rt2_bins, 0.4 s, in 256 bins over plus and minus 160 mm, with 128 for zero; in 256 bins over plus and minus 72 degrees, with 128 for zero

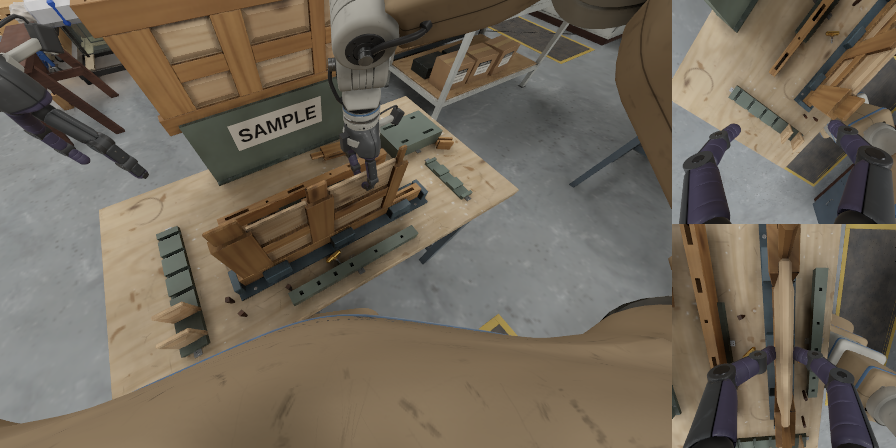R 416 -108 219, -3 -10 -99, -94 -33 6, 13, tips 0 -15 144, 0 15 145. L 379 301 360, 2 -11 -99, -43 -90 9, 103, tips 0 60 146, 0 -60 147. Base. Camera 94 -7 609, 48 -7 -87, -13 -99 0

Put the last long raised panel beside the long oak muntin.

0 128 128 123 128 128 128 255 128 128 128 128 128 128 128 128 128 128 128 128 46 128 128 128 128 128 128 128 128 128
